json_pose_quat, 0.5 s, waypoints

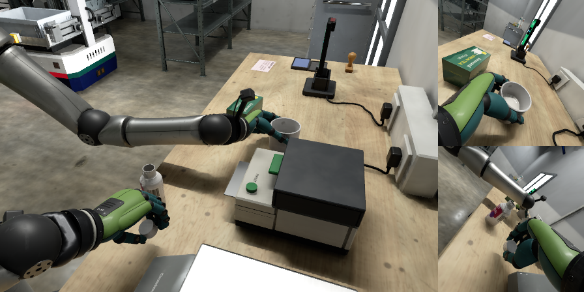R 551 79 53, 23 32 -92, 8 93 35, 22, tips 15 29 124, 20 65 125, 4 65 125, -12 60 121, -27 62 109. L 731 481 50, 83 30 -47, 34 -94 0, 77, tips 15 -5 127, 21 -95 126, 4 -98 125, -12 -98 122, -28 -98 106. Camera 804 -209 502, -28 75 -59, 94 34 -1
{"right": {"position": [0.551, 0.079, 0.053], "rotation": [0.108, 0.058, 0.978, 0.171], "gripper": 0.022, "thumb": [0.015, 0.029, 0.124], "index": [0.020, 0.065, 0.125], "middle": [0.004, 0.065, 0.125], "ring": [-0.012, 0.060, 0.121], "little": [-0.027, 0.062, 0.109]}, "left": {"position": [0.731, 0.481, 0.050], "rotation": [0.088, -0.845, -0.146, -0.507], "gripper": 0.077, "thumb": [0.015, -0.005, 0.127], "index": [0.021, -0.095, 0.126], "middle": [0.004, -0.098, 0.125], "ring": [-0.012, -0.098, 0.122], "little": [-0.028, -0.098, 0.106]}}

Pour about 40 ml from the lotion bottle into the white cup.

{"right": {"gripper": 0.007, "thumb": [0.018, 0.057, 0.112], "index": [0.020, 0.043, 0.117], "middle": [0.004, 0.058, 0.122], "ring": [-0.013, 0.060, 0.121]}, "left": {"position": [0.732, 0.481, 0.051], "rotation": [0.086, -0.845, -0.143, -0.508], "gripper": 0.055, "thumb": [0.017, -0.043, 0.121], "index": [0.020, -0.069, 0.126], "middle": [0.004, -0.087, 0.125], "ring": [-0.012, -0.094, 0.122], "little": [-0.028, -0.096, 0.106]}}
